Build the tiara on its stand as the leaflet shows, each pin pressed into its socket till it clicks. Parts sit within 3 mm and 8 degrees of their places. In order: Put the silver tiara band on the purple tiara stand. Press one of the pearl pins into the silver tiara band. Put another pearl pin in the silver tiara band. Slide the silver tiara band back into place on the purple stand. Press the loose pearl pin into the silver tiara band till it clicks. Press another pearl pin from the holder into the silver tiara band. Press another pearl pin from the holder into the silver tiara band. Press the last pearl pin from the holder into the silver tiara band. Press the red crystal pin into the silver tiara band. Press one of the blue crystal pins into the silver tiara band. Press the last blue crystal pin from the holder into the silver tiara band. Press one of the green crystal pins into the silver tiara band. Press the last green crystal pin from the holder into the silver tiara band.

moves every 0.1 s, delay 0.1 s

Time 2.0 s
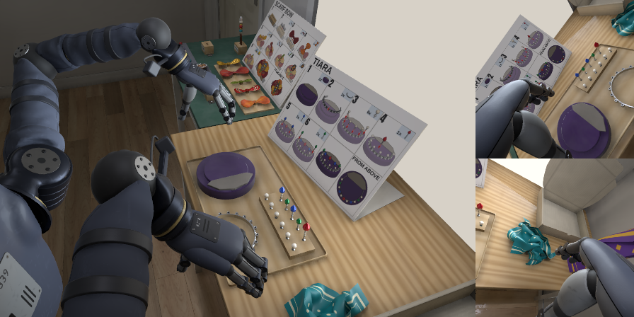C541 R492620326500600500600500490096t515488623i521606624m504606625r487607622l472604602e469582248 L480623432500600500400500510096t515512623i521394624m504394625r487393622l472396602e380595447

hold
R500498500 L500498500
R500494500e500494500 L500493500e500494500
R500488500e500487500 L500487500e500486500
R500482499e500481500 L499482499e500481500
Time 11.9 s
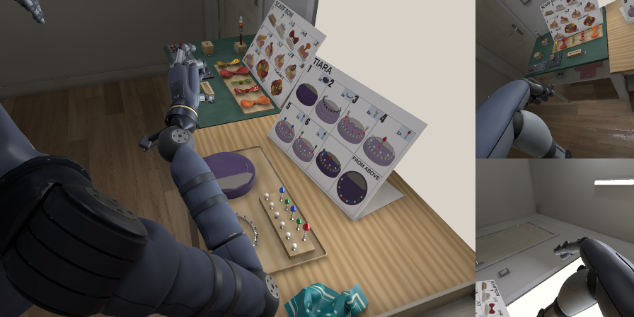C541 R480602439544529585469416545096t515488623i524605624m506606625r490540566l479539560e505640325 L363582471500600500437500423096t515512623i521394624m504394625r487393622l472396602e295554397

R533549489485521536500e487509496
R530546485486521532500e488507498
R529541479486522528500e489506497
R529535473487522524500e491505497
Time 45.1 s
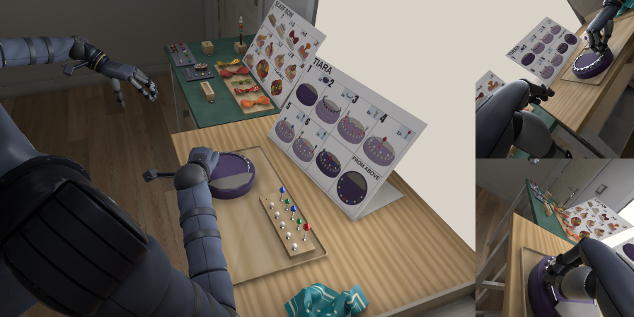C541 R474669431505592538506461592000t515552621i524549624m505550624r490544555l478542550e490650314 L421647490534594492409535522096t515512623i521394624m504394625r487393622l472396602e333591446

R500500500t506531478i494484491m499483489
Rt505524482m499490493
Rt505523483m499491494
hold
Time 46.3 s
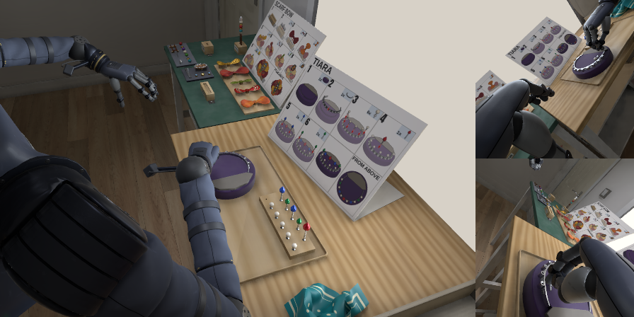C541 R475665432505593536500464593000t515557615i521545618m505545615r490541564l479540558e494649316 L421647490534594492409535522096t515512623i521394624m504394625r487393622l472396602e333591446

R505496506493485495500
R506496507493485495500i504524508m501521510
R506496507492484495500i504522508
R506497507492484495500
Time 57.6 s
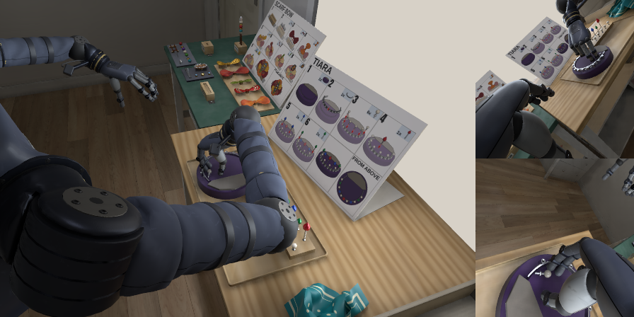C541 R483670436505600501417504556030t515524625i524569625m506569625r490540566l479539560e513620347 L421647490534594492409535522096t515512623i521394624m504394625r487393622l472396602e333591446

R501500495
R502501495
R503501497
R504501498i501500500
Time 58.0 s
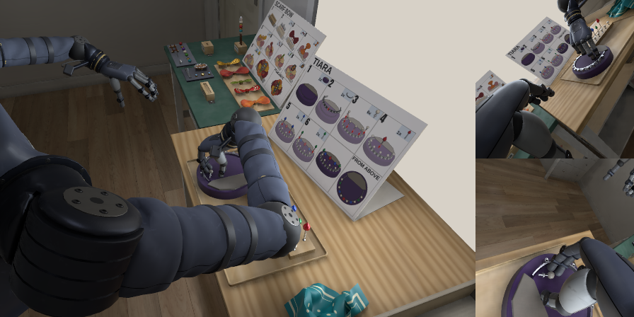C541 R483670434505600501417504556030t515524625i523570625m506569625r490540566l479539560e514621345 L421647490534594492409535522096t515512623i521394624m504394625r487393622l472396602e333591446

R504501498
R505501498
R506501498i500499500
R506501499
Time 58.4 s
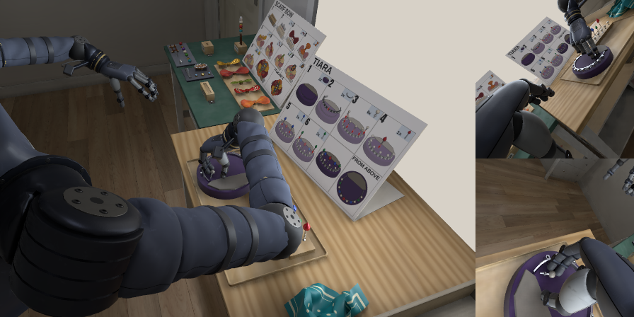C541 R485670433505600501417504556030t515524625i524570625m506569625r490540566l479539560e515621344 L421647490534594492409535522096t515512623i521394624m504394625r487393622l472396602e333591446

hold
hold
Ri500498500
hold
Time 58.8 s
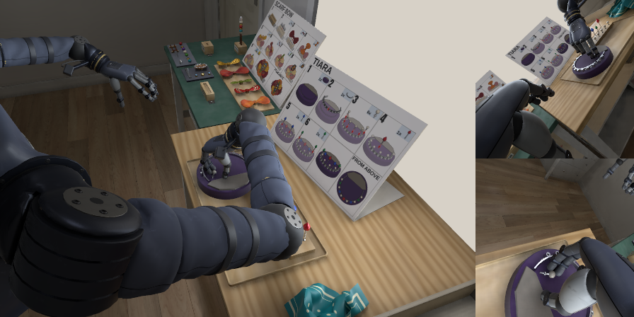C541 R486670433505600501417503556030t515524625i524570626m506569625r490540566l479539560e515621344 L421647490534594492409535522096t515512623i521394624m504394625r487393622l472396602e333591446

R501501500500500500500t500504500i500495500m500496500
R499501501500501500500t500505499i499497499m500498499r500500499l500500499
R496500503499502501500t500505499m500498499r500500497l500501498
R494501505498502501500t500504499i499498500m500498500l500500497
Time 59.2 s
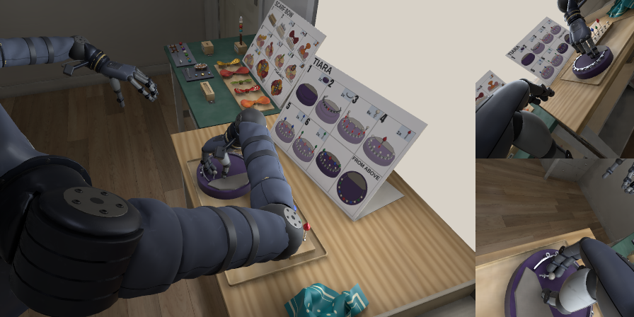C541 R485670433504600500418503557023t515528624i524566625m506567625r490540566l479539559e515621344 L421647490534594492409535522096t515512623i521394624m504394625r487393622l472396602e333591446

R494501505498502501500i500499500r500500497l500500498
Rm500499500r500501498l500500498
R499501501t500501500
R500501500
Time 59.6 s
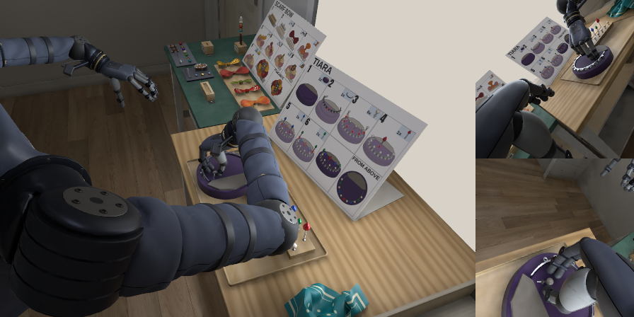C541 R483670435503600498419504559018t515531624i523564625m506565625r490541562l479539556e513621346 L421647490534594492409535522096t515512623i521394624m504394625r487393622l472396602e333591446

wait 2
Rm500499500
Ri500501501
Rt500501500
hold
Ri501500500
Rt500501500
hold
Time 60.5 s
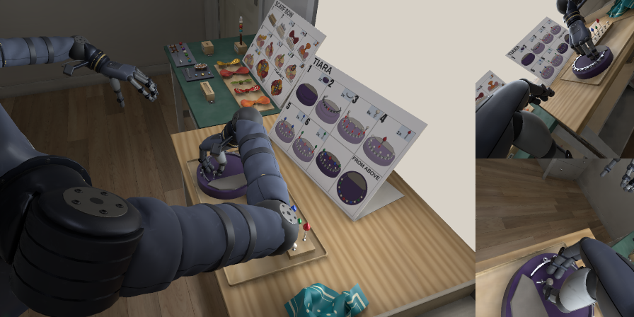C541 R483670435503600498419503559016t516532624i523563625m506564625r490541562l478539556e513621346 L421647490534594492409535522096t515512623i521394624m504394625r487393622l472396602e333591446

hold
Rm500499500
hold
hold
hold
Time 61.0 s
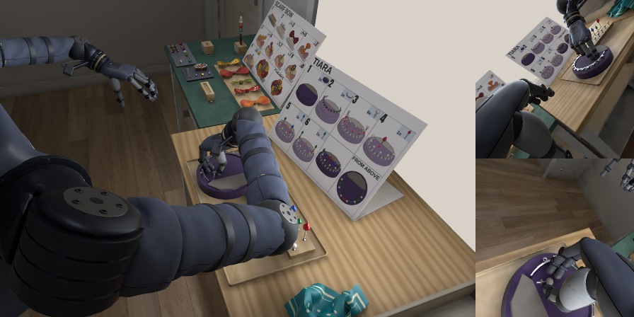C541 R483670435503600498419503559015t516533624i524563625m506563624r490541562l478539556e513621346 L421647490534594492409535522096t515512623i521394624m504394625r487393622l472396602e333591446

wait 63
R501500499t500501500i499500500r500500499
R501500498l500501499
hold
Rt500501500i500499500m500499500
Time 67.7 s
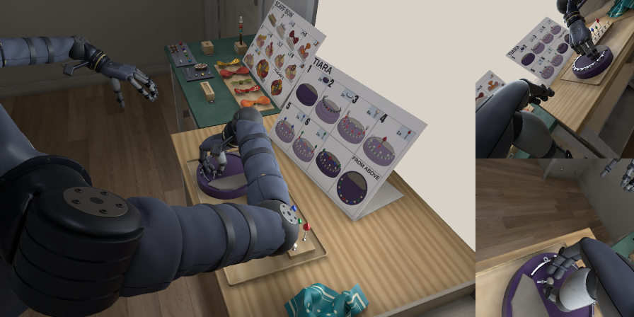C541 R484670434503600498419503559014t516534624i523563625m506563624r490541561l478540556e514621346 L421647490534594492409535522096t515512623i521394624m504394625r487393622l472396602e333591446

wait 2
Rt499501500
Ri500499500
hold
Rm500499500
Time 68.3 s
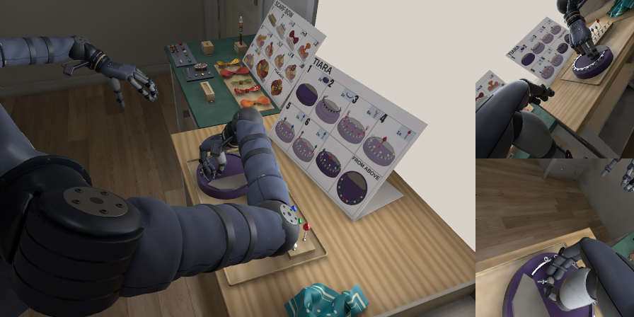C541 R484670434503600498419503559012t515535624i523562625m506562624r490541561l478540555e514621346 L421647490534594492409535522096t515512623i521394624m504394625r487393622l472396602e333591446

Rt500501500
Ri500499500
hold
Rm500499500
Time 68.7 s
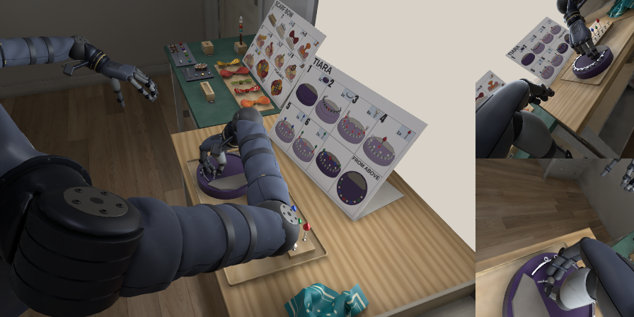C541 R484670434503600498419503559010t515536624i523561625m506561624r490541561l478540555e514621346 L421647490534594492409535522096t515512623i521394624m504394625r487393622l472396602e333591446

Rt500501500i500499500
hold
hold
Ri500499500m500499500
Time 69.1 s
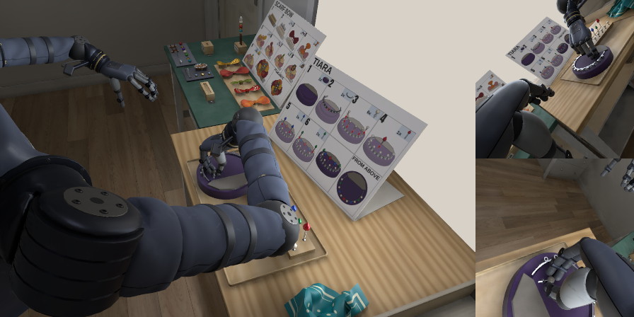C541 R484670434503600498419503559009t515537624i523560625m506561624r490541561l478540555e514621346 L421647490534594492409535522096t515512623i521394624m504394625r487393622l472396602e333591446

Rt500501500
hold
Ri500499500
Rm500499500
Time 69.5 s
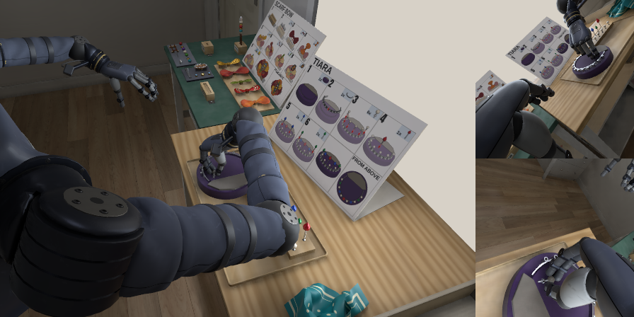C541 R484670434503600498419503559007t515537624i523560625m506560624r490541561l478540555e514621346 L421647490534594492409535522096t515512623i521394624m504394625r487393622l472396602e333591446

hold
Rt500501499i500499500
hold
hold
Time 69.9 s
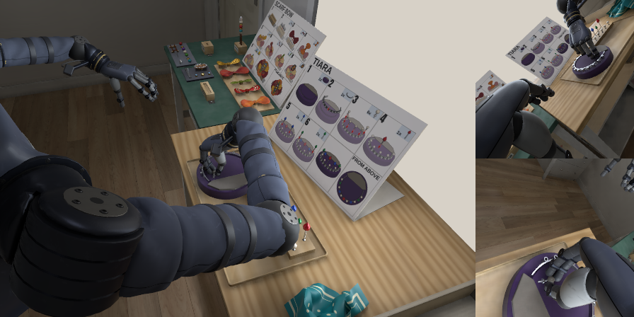C541 R484670434503600498419503559007t515537624i523559625m506559625r490541561l478540555e514621346 L421647490534594492409535522096t515512623i521394624m504394625r487393622l472396602e333591446

R501493499t500501500
R502486499500501500500
R504485498502504498500
R507490495504507496500
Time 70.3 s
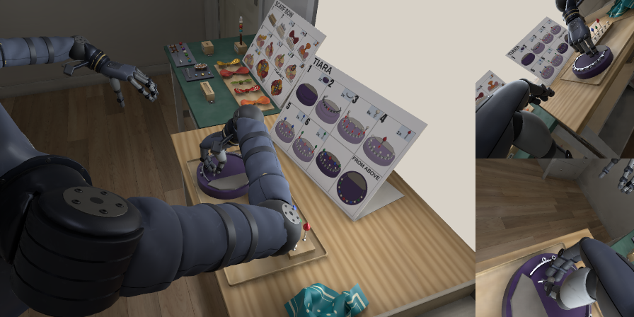C541 R484667434503600498419503559006t515537623i523559625m506559625r490541561l478540555e515620346 L421647490534594492409535522096t515512623i521394624m504394625r487393622l472396602e333591446

R511494492507511495500
R514495491508513494500
R516497491509514493500
R516499490509515492500
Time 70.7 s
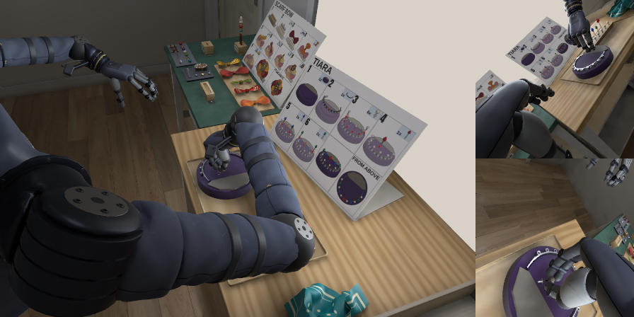C541 R489663432511599506430503571006t515538623i523559625m506559625r490541561l478540555e519621337 L421647490534594492409535522096t515512623i521394624m504394625r487393622l472396602e333591446

R516500490509515492500
R515500491508514493500
R515501491508514493500
R516502491509515492500
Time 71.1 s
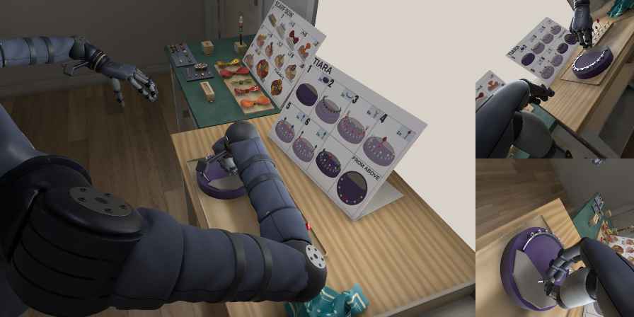C541 R496663428524596515447500585006t515538623i523559625m506559625r490541561l478540555e522624326 L421647490534594492409535522096t515512623i521394624m504394625r487393622l472396602e333591446

R516502491509515492500
R515502491509514492500
R515503491509514492500
R515504491509515492500
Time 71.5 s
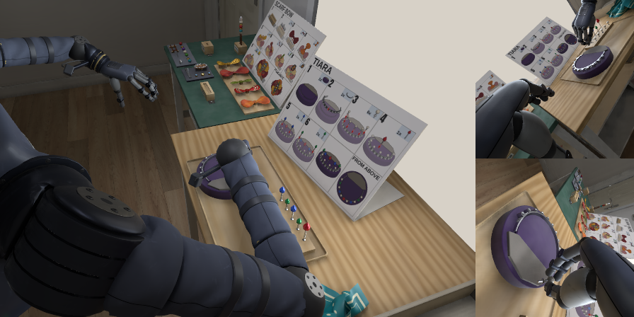C541 R504664424539590520467493594006t515538623i523559625m506559625r490541561l478540555e520629317 L421647490534594492409535522096t515512623i521394624m504394625r487393622l472396602e333591446

R515504491508515492500
R515504492508515492500
R516505492509514492500
R516505492509514492500e485513490
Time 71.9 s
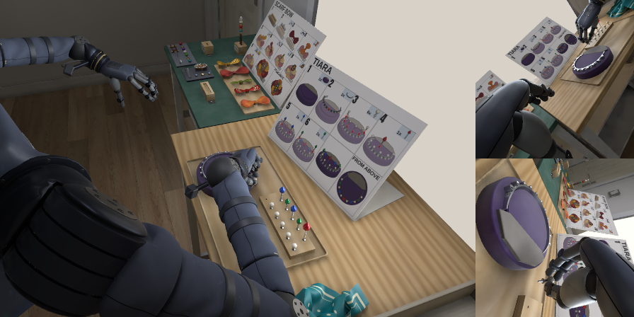C541 R511665420554582521488483598006t515538623i523559625m506559625r490541561l478540555e514636311 L421647490534594492409535522096t515512623i521394624m504394625r487393622l472396602e333591446

R516506492509515492500
R515507493508515492500
R513508494507513493500
R511508495506510494500
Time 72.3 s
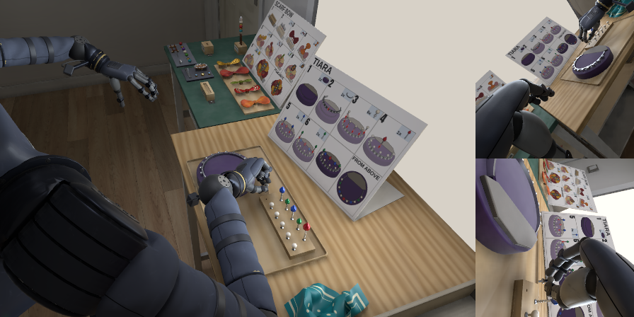C541 R518667417567572518506471595006t515538623i523559625m506559625r490541561l478540555e506642307 L421647490534594492409535522096t515512623i521394624m504394625r487393622l472396602e333591446

R507509496504506496500
R503509498502503498500
R501506499
hold
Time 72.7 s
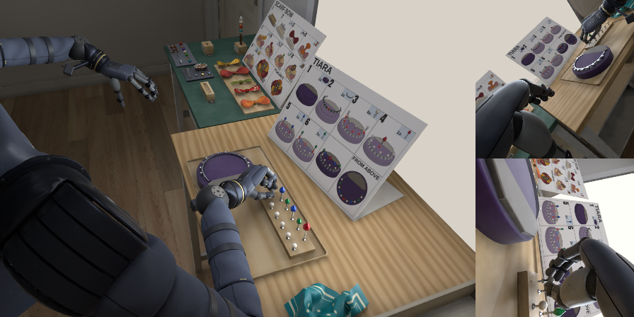C541 R522671415572567515514464592006t515538623i523559625m506559625r490541561l478540555e502645306 L421647490534594492409535522096t515512623i521394624m504394625r487393622l472396602e333591446

hold
hold
R498499500500501500500
R497498499501501500500
R496498499
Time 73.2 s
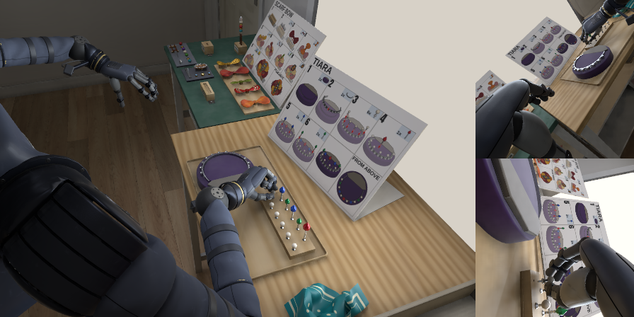C541 R522671415573567514515464592006t515538623i523559625m506559625r490541561l478540555e501645307 L421647490534594492409535522096t515512623i521394624m504394625r487393622l472396602e333591446

R497499499501501500500
R497501500
R498503500
R498504499
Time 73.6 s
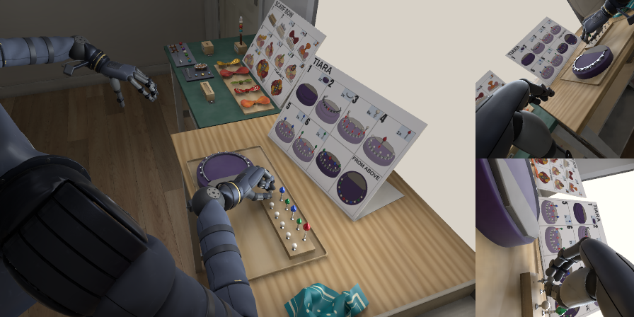C541 R520671415573567515516463591006t515538623i523559625m506559625r490541561l478540555e500646306 L421647490534594492409535522096t515512623i521394624m504394625r487393622l472396602e333591446

R498504499500500501500
R500502500498500507500
R502499500497500514500e510494503
R503497500497500517500
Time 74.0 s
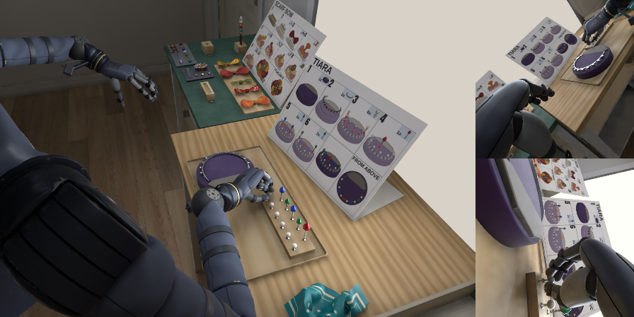C541 R519673415570570514518464592006t515538623i523559625m506559625r490541561l478540555e500646307 L421647490534594492409535522096t515512623i521394624m504394625r487393622l472396602e333591446

R503497501496500517500
R502497501496500518500
R502497501496500518500
R503498500496500518500
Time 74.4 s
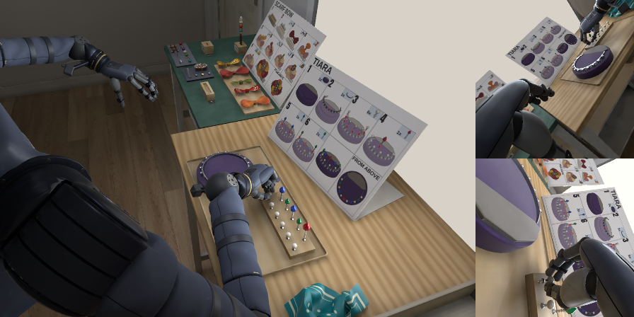C541 R520672415549587510526475593006t515538623i523559625m506559625r490541561l478540555e505643308 L421647490534594492409535522096t515512623i521394624m504394625r487393622l472396602e333591446

R504498500497500517500
R504498500497500517500
R503498500496500516500
R501499500498500508500
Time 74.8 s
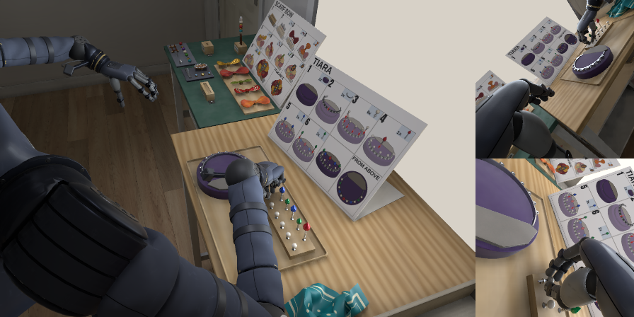C541 R520672415525597505531487594006t515538623i523559625m506559625r490541561l478540555e509640310 L421647490534594492409535522096t515512623i521394624m504394625r487393622l472396602e333591446

R498500500501500498500
R497501499502500494500
R497500499502500493500
R497500500501500493500
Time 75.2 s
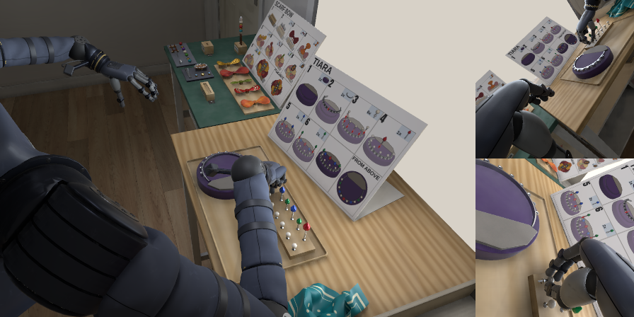C541 R520672415522597505531489594006t515538623i523559625m506559625r490541561l478540555e509640310 L421647490534594492409535522096t515512623i521394624m504394625r487393622l472396602e333591446

R497501500501500493500
R498502500502500493500
R497502499502500493500
R497501499501500493500
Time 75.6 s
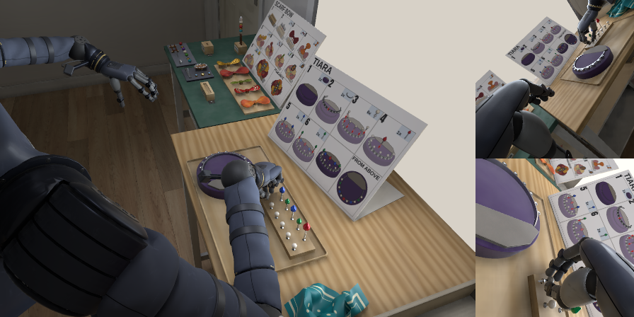C541 R519672415532594507530483594006t515538623i523559625m506559625r490541561l478540555e507641309 L421647490534594492409535522096t515512623i521394624m504394625r487393622l472396602e333591446

R497501499501500493500
hold
R500501500
R501500500500500499500
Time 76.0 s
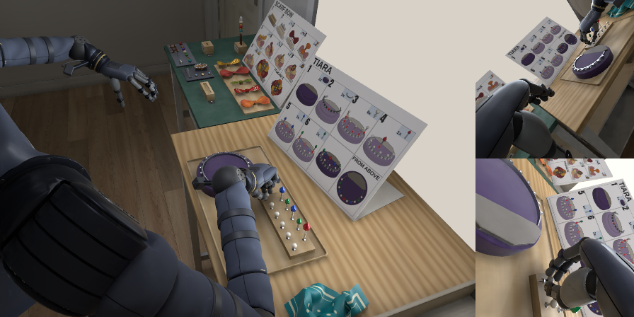C541 R518672414540591508528479594006t515538623i523559625m506559625r490541561l478540555e506643308 L421647490534594492409535522096t515512623i521394624m504394625r487393622l472396602e333591446

hold
hold
R500499500502500495500
R502498500503501490500
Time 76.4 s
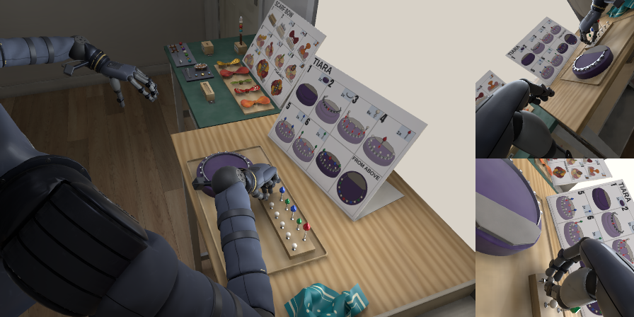C541 R519672414541591508528479594006t515538623i523559625m506559625r490541561l478540555e506643309 L421647490534594492409535522096t515512623i521394624m504394625r487393622l472396602e333591446

R502499500503501487500e496503498
R502500500504501487500
R502501500504501487500
R503501500503502487500
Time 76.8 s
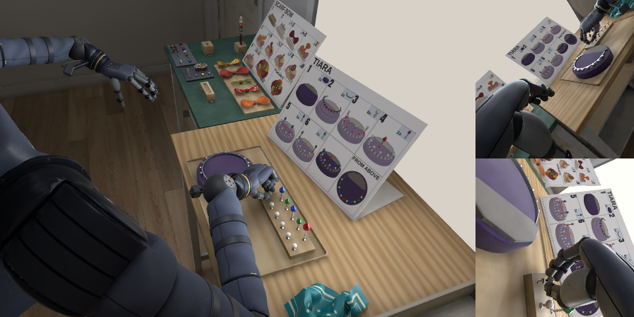C541 R520672415556582512524470592006t515538623i523559625m506559625r490541561l478540555e503644307 L421647490534594492409535522096t515512623i521394624m504394625r487393622l472396602e333591446

R502501500503501487500
R502501500503501488500
R501502500502501492500
R500503500501500497500
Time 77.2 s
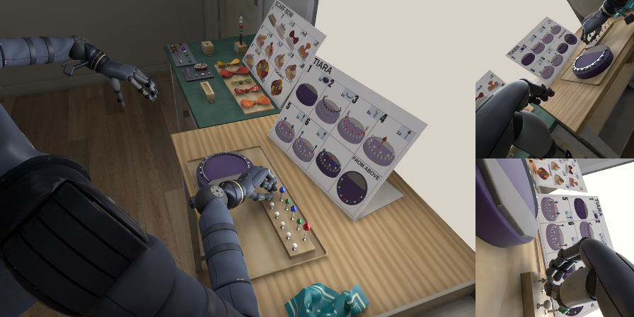C541 R522672415571569514520462590006t515538623i523559625m506559625r490541561l478540555e500646307 L421647490534594492409535522096t515512623i521394624m504394625r487393622l472396602e333591446

R499502500
R500501500
hold
hold
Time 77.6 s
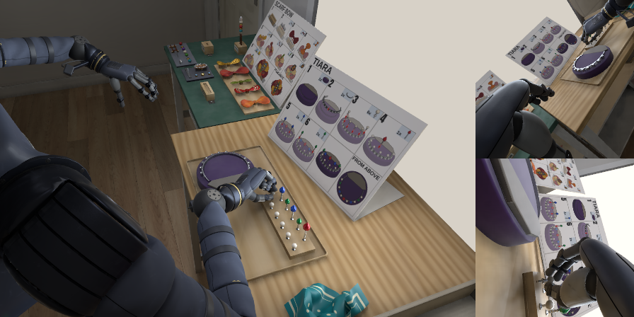C541 R522672415573567514519460590006t515538623i523559625m506559625r490541561l478540555e499647307 L421647490534594492409535522096t515512623i521394624m504394625r487393622l472396602e333591446

R499501499
R499502499
R498502499
R499502500500500501500
R500501500499500508500
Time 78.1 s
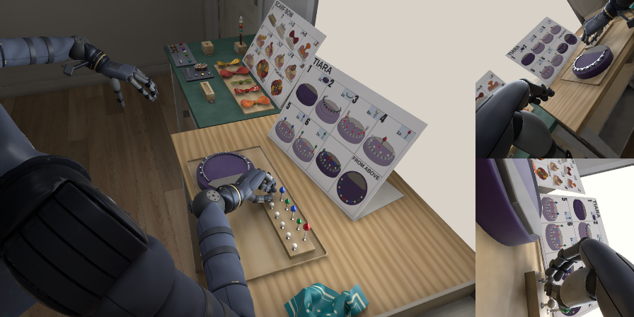C541 R521673415573567514519460590006t515538623i523559625m506559625r490541561l478540555e499647307 L421647490534594492409535522096t515512623i521394624m504394625r487393622l472396602e333591446

R502498500497500514500
R503497500496500517500
R503497501496500518500
R502497501496500518500
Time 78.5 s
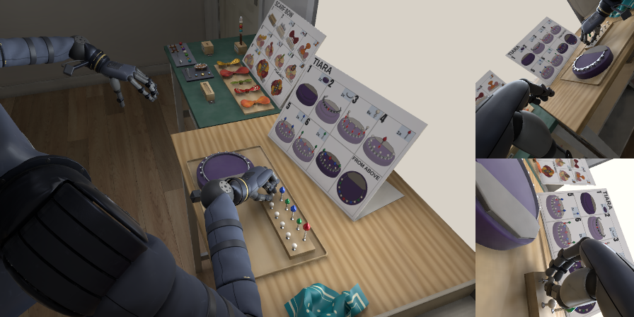C541 R521673415557581511526469591006t515538623i523559625m506559625r490541561l478540555e501645307 L421647490534594492409535522096t515512623i521394624m504394625r487393622l472396602e333591446

R502497500497500518500
R503497500497500518500m500499500
R503498500496500517500e514490505
R499501499501500495500e497502498
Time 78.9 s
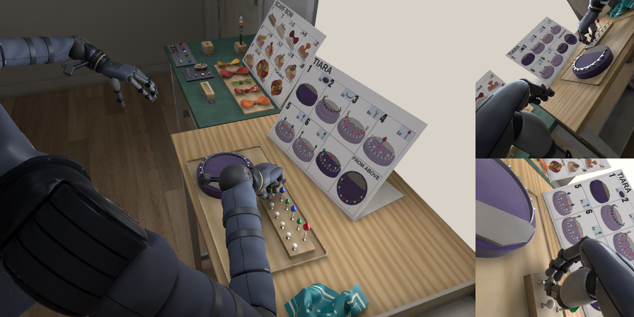C541 R521672415534594507533481593005t515538623i523559625m506559625r490541561l478540555e506643309 L421647490534594492409535522096t515512623i521394624m504394625r487393622l472396602e333591446

hold
Rt500501500i500499500
hold
hold
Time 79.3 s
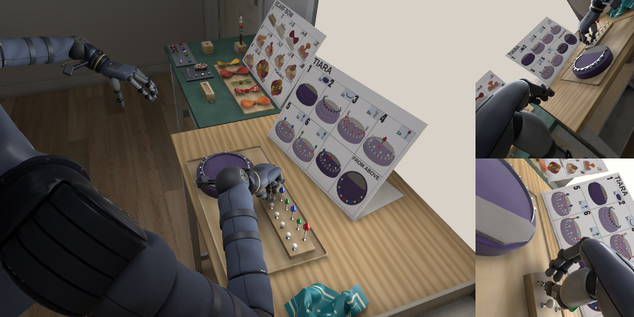C541 R521672415541591508531477592004t515539623i523558625m506558625r490541561l478540555e505643308 L421647490534594492409535522096t515512623i521394624m504394625r487393622l472396602e333591446

hold
R500500500t499497501i501501501m500501501r500500502l501499502
Rt500498500i500501500r500499505l501499505
Rt500501500i500499500m500499500r500500502l500500502
